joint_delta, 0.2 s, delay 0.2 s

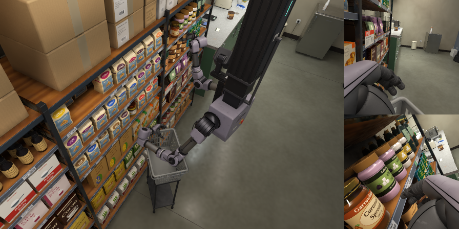R joints 70 -3 93 -25 -95 84, 673 -312 1564, 88 26 -40, 26 -96 -5, 96, tips 15 -14 122, 26 108 124, 5 109 124, -16 109 121, -40 104 102. L joints 10 23 76 -97 98 134, 384 184 1022, -52 -47 -71, -56 82 -14, 83, tips 15 2 124, 25 -95 126, 5 -95 126, -15 -96 122, -38 -93 108. Torso joints 607. Base. Camera -340 1098 2525, 40 -55 -74, -75 -66 8

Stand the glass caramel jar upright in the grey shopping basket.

R651467272349466515499t501500500i500501500m500500500r500500500l501500500 L500500500500500500499t500500500i500500500m500500500r500501500l500498499 B500500500
